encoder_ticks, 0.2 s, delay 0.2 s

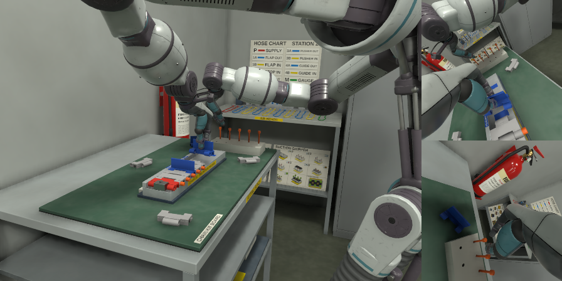R joints 63 12 -58 82 3 -107 51, 767 -50 131, -13 -41 -90, 95 -31 0, 9, tips 21 37 153, 23 79 155, 8 54 93. L joints 113 62 -134 119 78 -19 0, 538 208 118, 2 -4 -100, -53 85 -4, 0, tips 22 -46 153, 25 -67 155, 9 -56 79. Torso joints 552. Base. Camera -385 861 424, 77 -58 -25, -59 -80 2
2760,2182,1390,2978,2087,826,2633,9,21,37,153,23,79,155,8,54,93,3335,2755,522,3403,2939,1830,2047,0,22,-46,153,25,-67,155,9,-56,79,552,0,0,2048

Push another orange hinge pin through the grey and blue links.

2752,2182,1387,2965,2082,842,2638,9,21,37,153,23,78,155,9,54,93,3316,2749,532,3392,2933,1835,2048,0,23,-55,150,27,-57,152,9,-56,79,552,0,0,2048
